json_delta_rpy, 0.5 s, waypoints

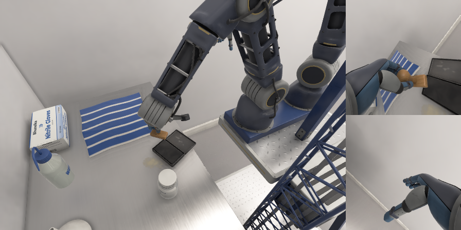R 590 18 190, 0 0 -100, 100 0 0, 81, tips 13 -10 103, 18 89 104, 3 89 105, -11 90 102. L 278 517 121, 0 0 -100, -99 13 0, 9, tips 13 -27 104, 18 -53 106, 3 -44 105, -10 -44 102. Camera -163 643 646, 64 -28 -71, -42 -91 -2

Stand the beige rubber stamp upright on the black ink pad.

{"right": {"position": {"x": -0.1, "y": 0.1, "z": 0.1}, "rotation": {"roll": 0.0, "pitch": -0.1, "yaw": 0.0}}, "left": {"position": {"x": -43.2, "y": -17.5, "z": -21.8}, "rotation": {"roll": 0.1, "pitch": 0.0, "yaw": -17.2}, "grip": 0.00, "thumb": {"thumb_x": 1.5, "thumb_y": -13.0, "thumb_z": -4.1}, "index": {"index_x": -0.9, "index_y": 12.0, "index_z": -4.0}, "middle": {"middle_x": 0.4, "middle_y": 2.4, "middle_z": -1.1}, "ring": {"ring_x": 0.0, "ring_y": 0.6, "ring_z": -0.1}}}
